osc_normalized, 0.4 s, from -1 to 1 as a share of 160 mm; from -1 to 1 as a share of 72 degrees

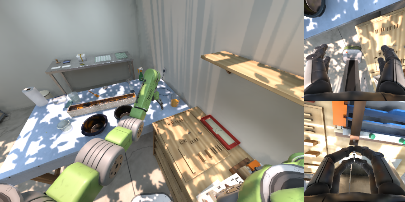R 183 -571 171, 0 0 -100, -86 -51 0, 0, tips 18 -7 146, 18 6 146, -18 7 147, -18 -8 146. L 635 -38 293, 0 0 -100, 0 -100 0, 126, tips 18 74 147, 18 -74 147, -18 -74 147, -18 74 147. Base. Camera 116 -7 839, 73 -4 -68, -6 -100 0

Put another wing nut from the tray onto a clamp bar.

[0.006, -0.015, 0.000, 0.000, 0.000, 0.000, 1.00, 0.000, 0.000, 0.000, 0.000, 0.000, 0.000, 0.000, 0.000, 0.000, 0.000, 0.000, 0.000, 0.000, 0.000, 0.000, 0.000, 0.000, 0.000, -1.00, 0.000, 0.000, 0.000, 0.000, 0.000, 0.000, 0.000, 0.000, 0.000, 0.000, 0.000, 0.000, 0.000, 0.000, 0.000]
